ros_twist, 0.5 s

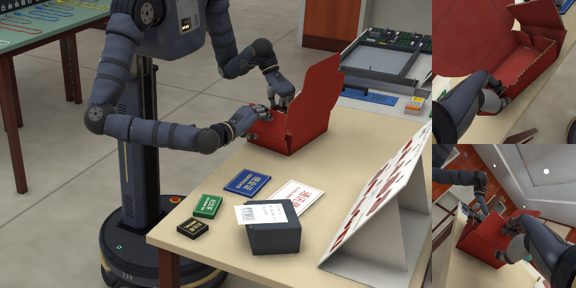R 455 -146 894, 29 76 -58, 9 58 81, 45, tips 15 17 125, 21 76 125, 4 77 126, -12 78 121, -28 79 109. L 421 77 844, 1 0 -100, -94 35 -1, 0, tips 16 -39 123, 21 -51 125, 5 -49 124, -13 -45 121, -27 -49 109. Base. Camera 1098 -1535 1624, -44 77 -46, 87 50 1

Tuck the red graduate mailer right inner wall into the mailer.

right_twist: {linear: {x: 0.017, y: 0.096, z: -0.020}, angular: {x: -0.35, y: 0.07, z: 0.00}}
right_gripper: {position: 0.045}
right_thumb: {thumb_x: 0.000, thumb_y: 0.000, thumb_z: 0.000}
right_index: {index_x: 0.000, index_y: 0.002, index_z: -0.001}
right_middle: {middle_x: 0.000, middle_y: 0.000, middle_z: 0.000}
right_ring: {ring_x: 0.000, ring_y: 0.000, ring_z: 0.000}
right_little: {little_x: 0.000, little_y: 0.000, little_z: 0.000}
left_twist: {linear: {x: 0.000, y: 0.000, z: 0.000}, angular: {x: 0.00, y: 0.00, z: 0.00}}
left_gripper: {position: 0.000}
left_thumb: {thumb_x: 0.000, thumb_y: 0.000, thumb_z: 0.000}
left_index: {index_x: 0.000, index_y: 0.000, index_z: 0.000}
left_middle: {middle_x: 0.000, middle_y: 0.000, middle_z: 0.000}
left_ring: {ring_x: 0.000, ring_y: 0.000, ring_z: 0.000}
left_little: {little_x: 0.000, little_y: 0.000, little_z: 0.000}
cmd_vel: {linear: {x: 0.000, y: 0.000}, angular: {z: 0.000}}
